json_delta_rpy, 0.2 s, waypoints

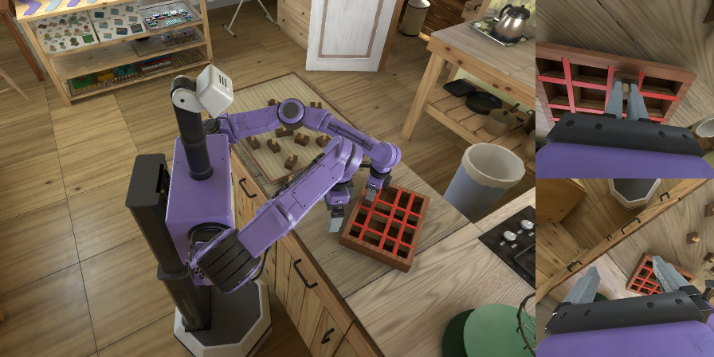R 392 -161 336, 0 0 -100, 0 100 0, 94. L 630 58 103, 0 0 -100, 57 82 0, 14. Base. Camera 180 -664 1067, 6 66 -75, 100 -10 0

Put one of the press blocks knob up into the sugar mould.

{"right": {"position": {"x": -0.1, "y": 0.0, "z": 0.0}}, "left": {"position": {"x": 0.0, "y": 0.1, "z": -1.9}, "grip": 0.09}}
